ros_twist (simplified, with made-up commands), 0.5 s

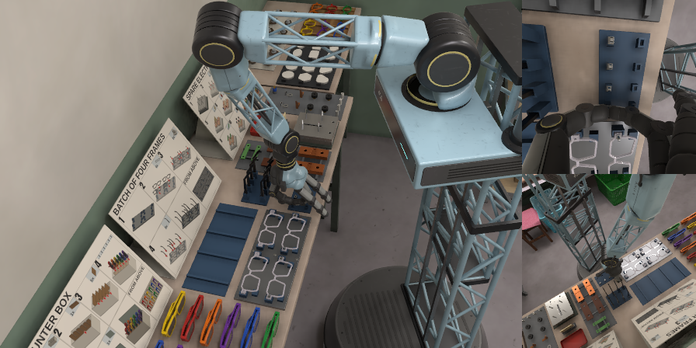R 387 -190 23, -9 3 -100, -92 39 10, 0, tips 0 -12 158, 30 110 168, 0 8 160, -30 111 168. Camera 532 1026 1390, -3 -71 -71, -99 11 -7

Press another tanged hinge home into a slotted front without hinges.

twist: {linear: {x: 0.016, y: 0.024, z: 0.061}, angular: {x: 0.00, y: 0.00, z: 0.00}}
gripper: {position: 0.000}
thumb: {thumb_x: 0.000, thumb_y: 0.000, thumb_z: 0.000}
index: {index_x: 0.000, index_y: -0.021, index_z: 0.012}
middle: {middle_x: 0.000, middle_y: 0.000, middle_z: 0.000}
ring: {ring_x: 0.000, ring_y: -0.016, ring_z: 0.009}
